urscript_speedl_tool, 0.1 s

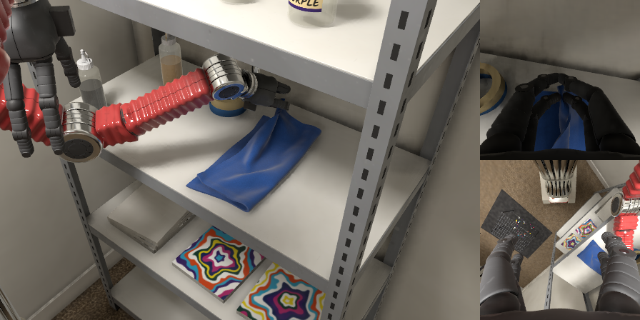R -246 347 495, 0 100 0, -14 0 99, 126, tips 18 -74 147, 18 74 147, -18 74 147, -18 -74 147. L 97 625 940, 55 60 58, 80 -20 -56, 0, tips 18 2 146, 18 -7 147, -18 -5 146, -18 11 148. Camera 1669, 0 66 75, 100 0 0

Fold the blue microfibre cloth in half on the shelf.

speedl(in_tool([0.000, 0.000, 0.000, 0.00, 0.00, 0.00]), a=5) # right
rq_move(0) # right
set_thumb([0.000, 0.000, 0.000]) # right
set_index([0.000, 0.000, 0.000]) # right
set_middle([0.000, 0.000, 0.000]) # right
set_ring([0.000, 0.000, 0.000]) # right
speedl(in_tool([-0.038, -0.105, 0.078, -0.07, -0.15, -0.13]), a=5) # left
rq_move(254) # left
set_thumb([0.000, 0.000, 0.000]) # left
set_index([0.000, 0.000, 0.000]) # left
set_middle([0.000, 0.000, 0.000]) # left
set_ring([0.000, 0.000, 0.000]) # left
